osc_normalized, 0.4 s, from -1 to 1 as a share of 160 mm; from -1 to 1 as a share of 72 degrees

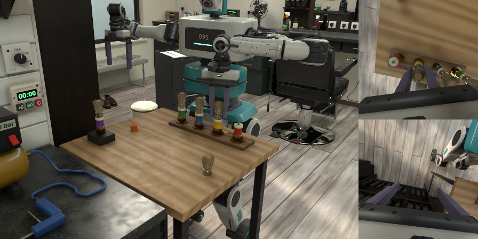R 256 -422 180, 0 0 -100, 0 100 0, 128. L 359 213 98, 0 0 -100, 31 -95 0, 38. Base. Camera 1379 803 542, -74 -56 -37, -61 80 0

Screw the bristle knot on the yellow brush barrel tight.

[0.000, 0.000, 0.000, 0.000, 0.000, 0.000, -1.00, 0.000, -0.004, 0.004, -0.002, -0.001, -0.632, 0.47, 0.000, 0.000, 0.000]
